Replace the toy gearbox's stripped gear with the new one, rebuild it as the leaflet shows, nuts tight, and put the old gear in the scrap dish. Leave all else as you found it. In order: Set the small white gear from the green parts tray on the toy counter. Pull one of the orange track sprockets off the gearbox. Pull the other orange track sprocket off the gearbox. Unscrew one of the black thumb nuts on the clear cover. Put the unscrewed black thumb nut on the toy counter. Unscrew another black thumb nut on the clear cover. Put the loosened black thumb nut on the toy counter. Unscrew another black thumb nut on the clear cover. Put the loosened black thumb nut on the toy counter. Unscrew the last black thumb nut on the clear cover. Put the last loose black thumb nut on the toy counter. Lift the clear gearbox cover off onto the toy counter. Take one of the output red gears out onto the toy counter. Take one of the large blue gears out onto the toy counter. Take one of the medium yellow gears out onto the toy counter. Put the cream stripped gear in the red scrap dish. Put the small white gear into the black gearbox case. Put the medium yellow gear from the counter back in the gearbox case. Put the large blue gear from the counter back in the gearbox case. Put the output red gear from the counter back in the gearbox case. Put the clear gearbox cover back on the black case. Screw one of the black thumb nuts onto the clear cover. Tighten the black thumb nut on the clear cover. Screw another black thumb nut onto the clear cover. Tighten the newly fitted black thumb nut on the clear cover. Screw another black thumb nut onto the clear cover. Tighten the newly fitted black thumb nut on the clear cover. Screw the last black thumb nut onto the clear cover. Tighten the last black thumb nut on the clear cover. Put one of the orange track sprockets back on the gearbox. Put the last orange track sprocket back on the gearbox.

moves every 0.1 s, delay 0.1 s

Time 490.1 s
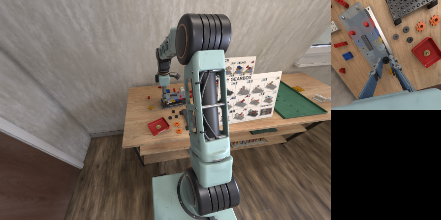C548 R496624394502600498502498400024e515519318 E492548

R499500500500509500500
R500500500500505500500
hold
R500500500500501500500
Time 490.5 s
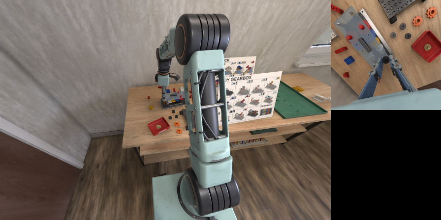C548 R496624394501600498491498400024e514519318 E492548

hold
hold
R500500500500503500500
R500500500500506500500
R500500500500509500500
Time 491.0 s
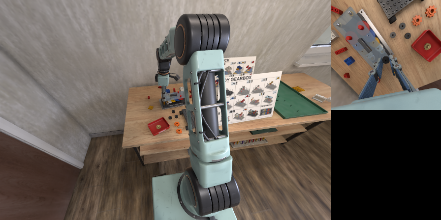C548 R495624394501600498488498401024e514519318 E492548

R500500500500511500500
R501500500500512500500
R501500500500512500500
R500500500500510500500
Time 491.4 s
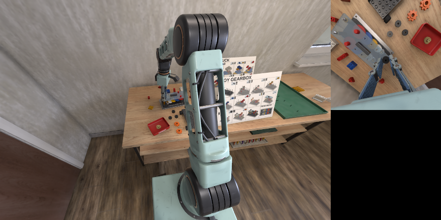C548 R495624394501600498473498404024e513519318 E492548

R500500500500507500500
R500500500500504500500
hold
hold
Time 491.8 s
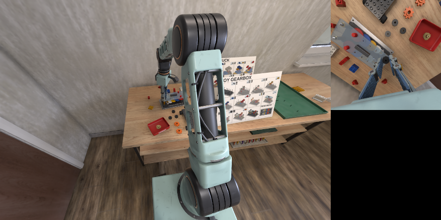C548 R495624394501600498466498406023e513519317 E492548

hold
hold
R500500500500501500514
R500500500500501500510
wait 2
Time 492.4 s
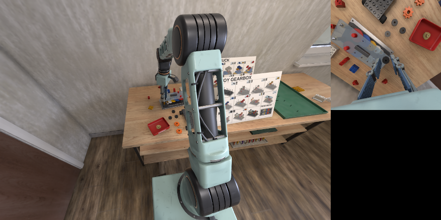C548 R495624394501600498465498406038e513519317 E492548

hold
hold
hold
hold
R500498500500498500500
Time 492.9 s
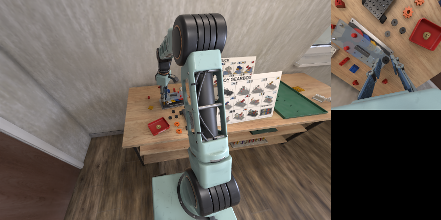C548 R495624394501600498464498407033e512519317 E492548

R500495500500496500500
R500491500500494500500
R499488500500491500500
R500489500500488500500
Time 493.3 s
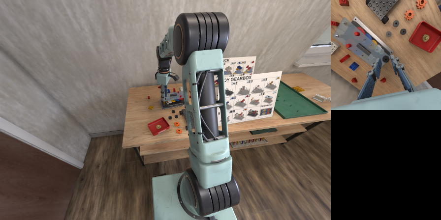C548 R495621394501600498471498404033e513518317 E492548

R503492499500485500500
R512495495500483500500
R520497489500482500500
R525498482500483500500
